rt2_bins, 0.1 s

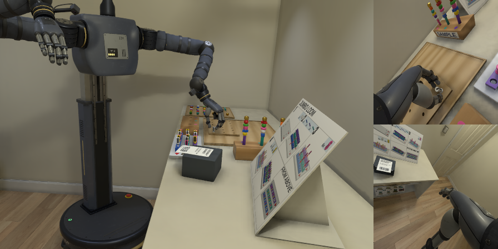R 415 -400 352, 0 0 -100, 98 -18 0, 96, tips 15 -30 113, 21 123 113, 4 124 114, -13 124 110, -29 118 91. L 493 301 48, 0 0 -100, -94 -35 0, 23, tips 15 -28 124, 24 -66 125, 6 -66 125, -10 -40 66, -21 -39 60. Base. Camera 1311 -761 410, -66 70 -26, 72 69 4

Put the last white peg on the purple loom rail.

0 128 128 128 128 128 128 0 128 128 128 128 128 128 128 128 128 128 128 128 128 128 128 128 128 125 128 128 128 194 128 128 128 128 128 128 128 128 128 128 128 128 128 128 128 128 128 128
